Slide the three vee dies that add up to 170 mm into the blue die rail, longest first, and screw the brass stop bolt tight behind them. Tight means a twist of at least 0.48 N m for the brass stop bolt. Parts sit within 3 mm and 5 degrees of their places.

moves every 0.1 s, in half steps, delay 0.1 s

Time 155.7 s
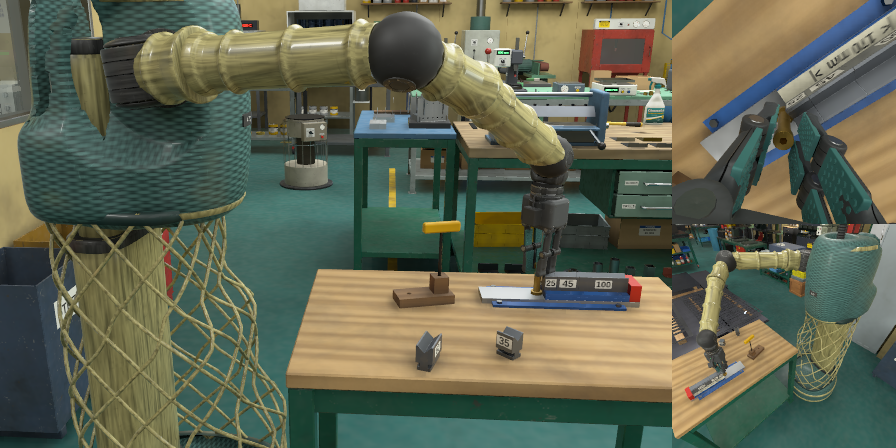C517 R607624574499600501556501417022e526513502

hold
R500500500
hold
hold
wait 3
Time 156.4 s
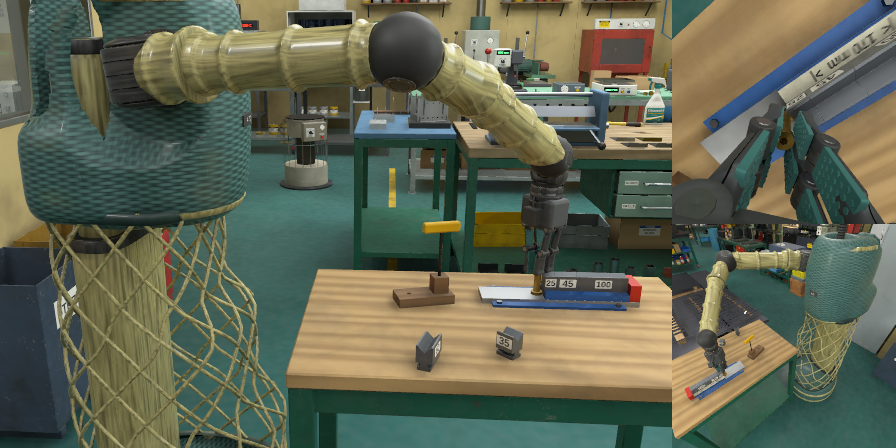C517 R607624574499600501556501417013e526513502

R500498500500502500500
R500498500500504500500
hold
R500500500500504500500
hold
R500500500500506500500
hold
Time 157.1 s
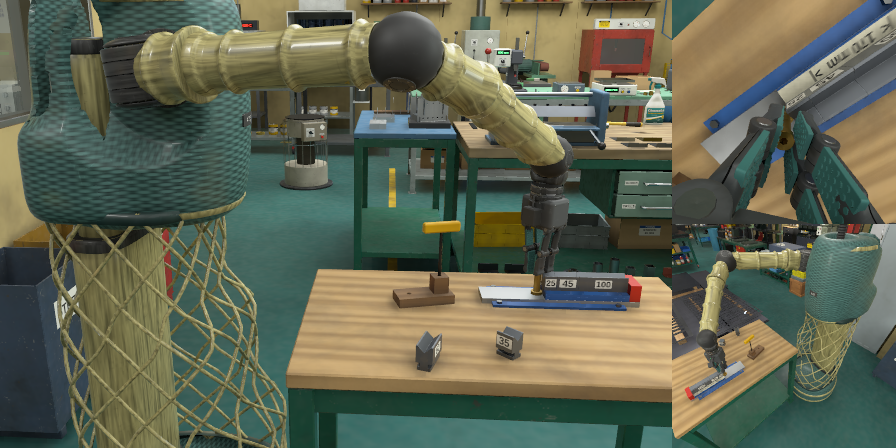C517 R607624574499600501555501417013e526513502

hold
R500500500500500500500
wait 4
R500500500500500500532
hold
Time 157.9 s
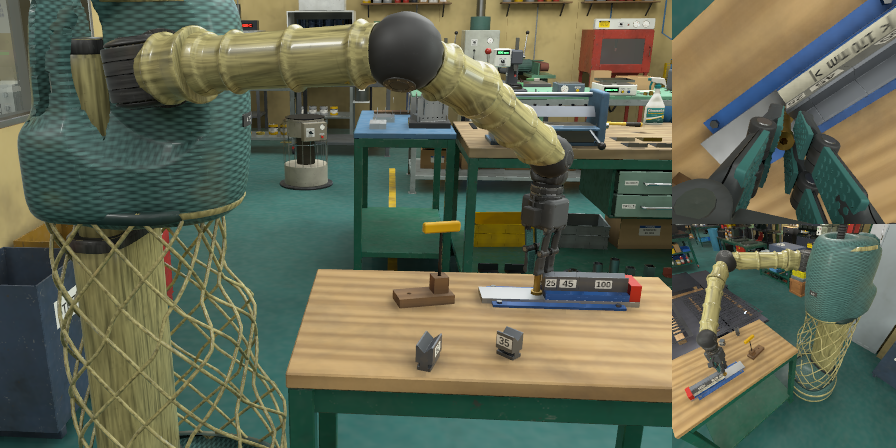C517 R607624574499600501555502417013e526513502

hold
hold
R498496502
R500488500
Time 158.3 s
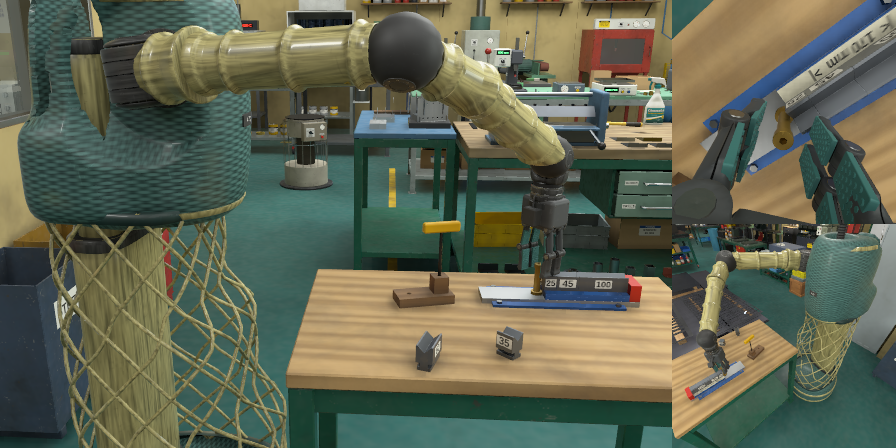C517 R607624574499600501555502417045e526513502

R500478498500500500508
R498466498
R496456501500500500524
R496442503
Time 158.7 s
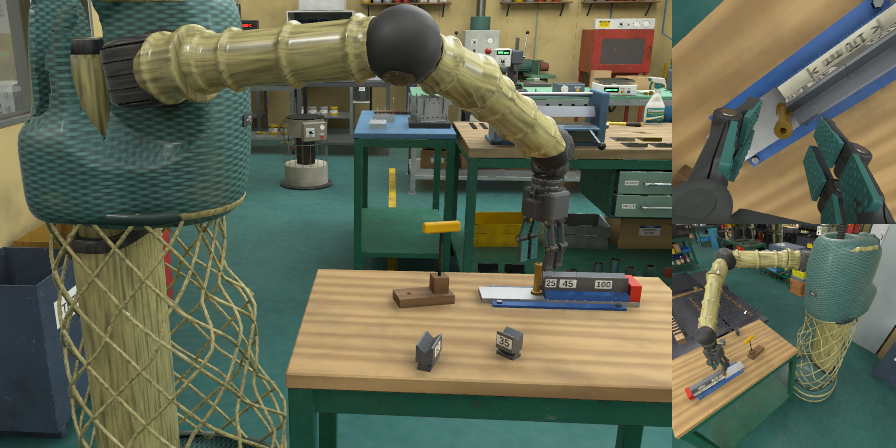C517 R606619574499600501555502417056e525511501

R494432503500500500522
R491428504
R486426503500500500522
R484430501
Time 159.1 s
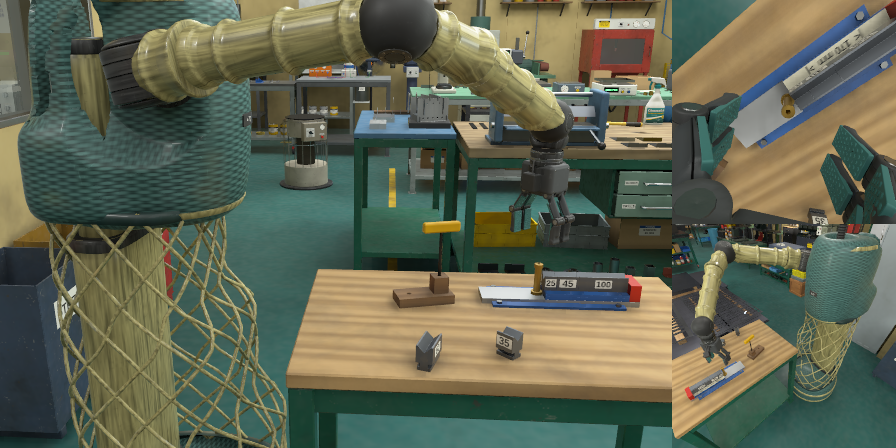C517 R605604574500600501555501417090e523502499

R482436501500500502515
R484444503
R486454503
R490464502
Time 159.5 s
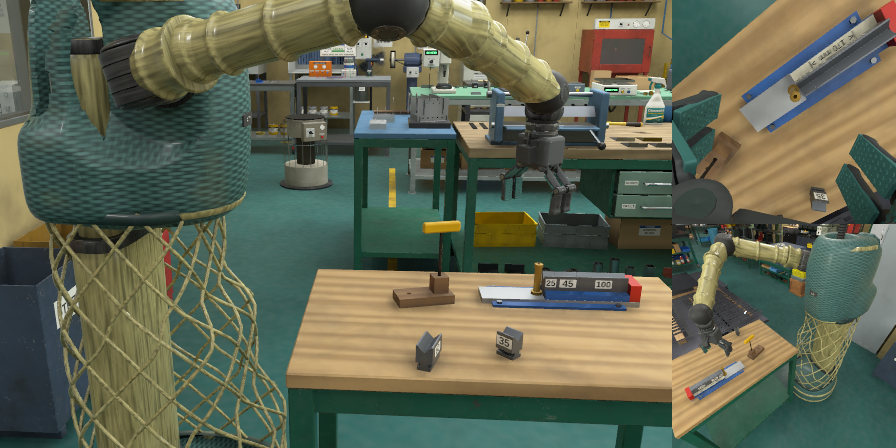C517 R601591574499600501555502417112e519494496

R492476502
R496486503
hold
hold
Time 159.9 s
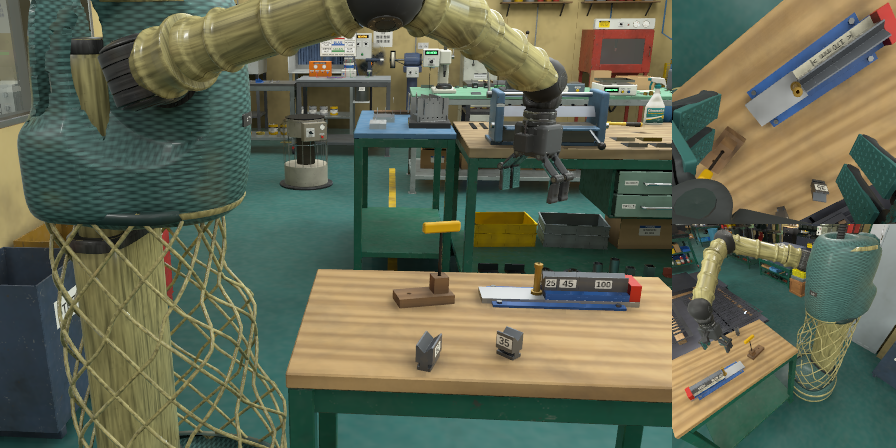C517 R600587575499600502555502417112e518491495

hold
hold
hold
R500500500
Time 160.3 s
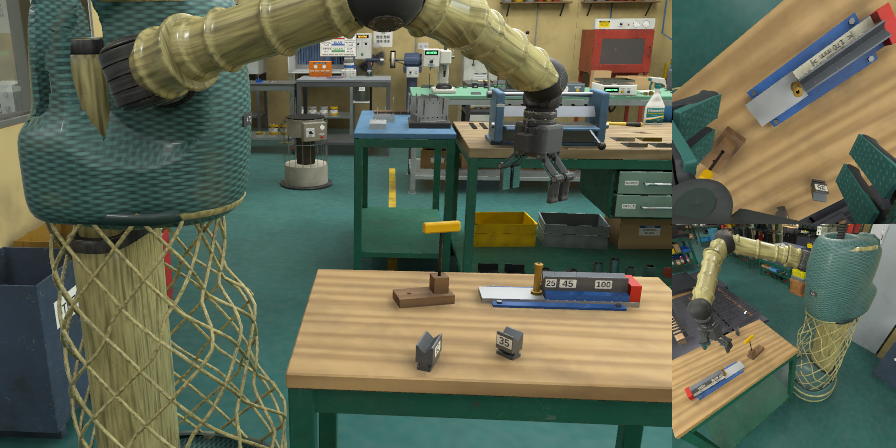C517 R600587575499600501555502417112e518491495

hold
hold
hold
hold
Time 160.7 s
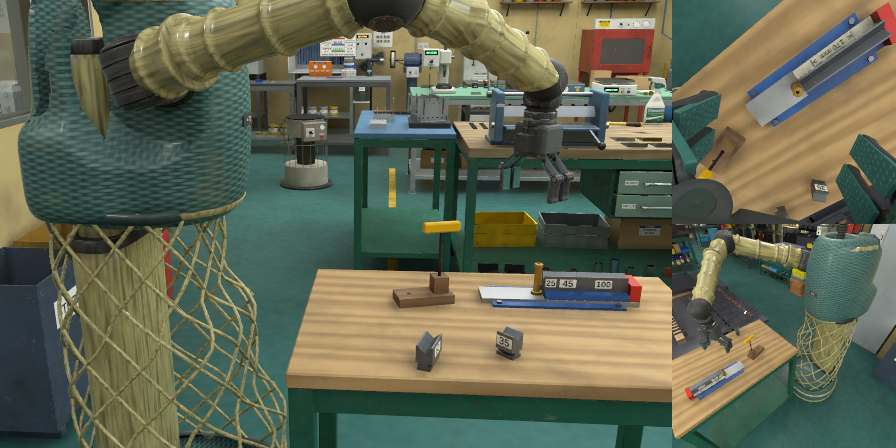C517 R600587575499600501555502417112e518491495

done
